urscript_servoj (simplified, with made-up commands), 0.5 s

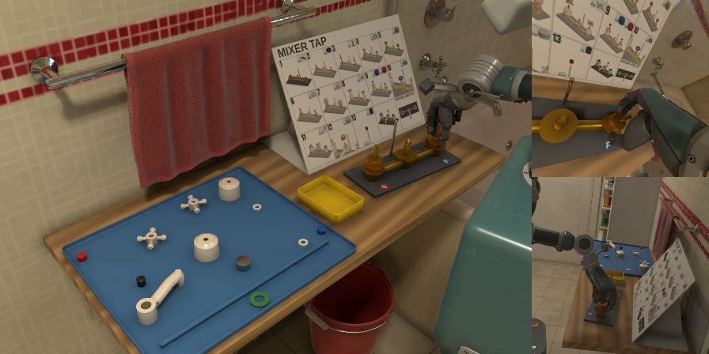R joints 108 112 -115 100 -126 57 -129, 345 -640 66, 0 0 -100, 63 -78 0, 44, tips 15 17 125, 23 76 126, 6 77 126, -10 40 66, -21 39 60. Torso joints 636. Base. Camera 49 486 698, 48 -67 -57, -81 -58 1
servoj([1.8794, 1.9483, -2.0047, 1.7392, -2.2054, 0.9887, -2.2474])
rq_move(138)
set_thumb([0.015, 0.017, 0.125])
set_index([0.023, 0.076, 0.126])
set_middle([0.006, 0.077, 0.126])
set_ring([-0.010, 0.040, 0.066])
set_little([-0.021, 0.039, 0.060])
set_torso([0.636])
set_base([0.000, 0.000, 0.0000])

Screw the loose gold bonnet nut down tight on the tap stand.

servoj([1.8624, 1.9543, -1.9912, 1.7165, -2.1373, 0.9265, -2.3833])
rq_move(143)
set_thumb([0.015, 0.020, 0.125])
set_index([0.023, 0.074, 0.126])
set_middle([0.006, 0.074, 0.126])
set_ring([-0.010, 0.041, 0.065])
set_little([-0.021, 0.039, 0.059])
set_base([0.000, 0.000, 0.0001])
